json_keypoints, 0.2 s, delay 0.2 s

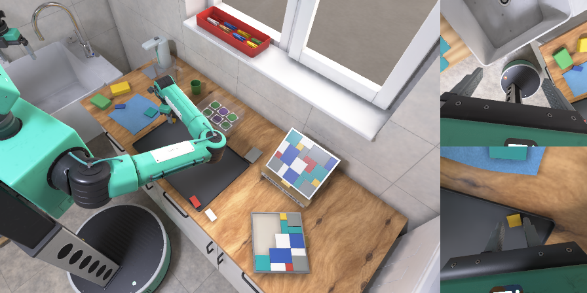R 581 -82 35, 0 0 -100, 97 23 0, 35. L 348 508 303, 0 0 -100, 59 -80 0, 110. Base. Camera -38 -731 1065, 48 29 -83, 52 -85 0
{"right": {"points": [581.0, -81.5, 154.8, 554.2, -88.4, 34.8, 607.5, -75.6, 34.7]}, "left": {"points": [348.5, 508.1, 422.8, 386.8, 455.5, 302.8, 309.5, 560.1, 302.8]}, "base": [0.0, 0.0, 0.000]}

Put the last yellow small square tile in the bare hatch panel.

{"right": {"points": [580.8, -81.6, 149.7, 554.2, -89.6, 29.8, 607.0, -74.9, 29.6]}, "left": {"points": [348.5, 507.9, 422.9, 386.7, 455.3, 302.9, 309.5, 559.9, 302.9]}, "base": [0.0, 0.1, 0.000]}
